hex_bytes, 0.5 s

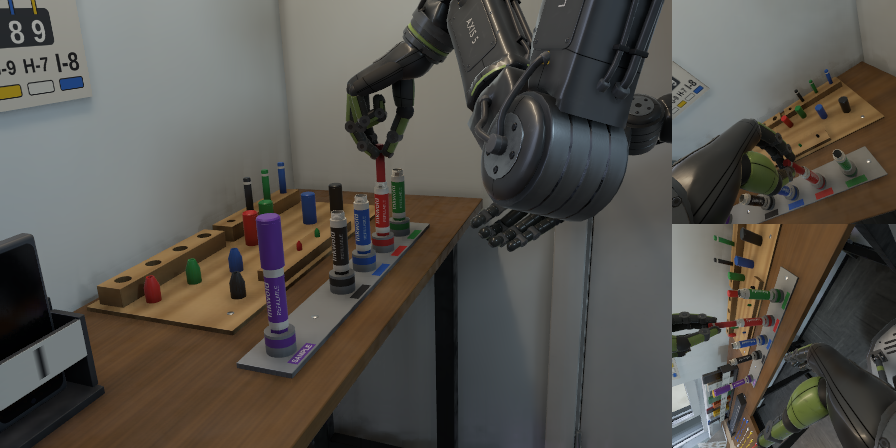R 200 212 743, -67 -8 -74, -49 79 37, 96, tips 15 -12 123, 21 106 124, 4 106 125, -13 107 122, -28 104 102. L 48 156 805, -5 100 6, 95 6 -32, 2, tips 15 -38 124, 25 -56 125, 6 -53 125, -10 -43 56, -22 -42 51. Camera 1045, -2 30 95, 100 6 0

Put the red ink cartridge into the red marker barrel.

8008008008008008000008008008008008008008008008008008008008008008007FC80C898800800800FFF800800800800800800800800800800800800800800800
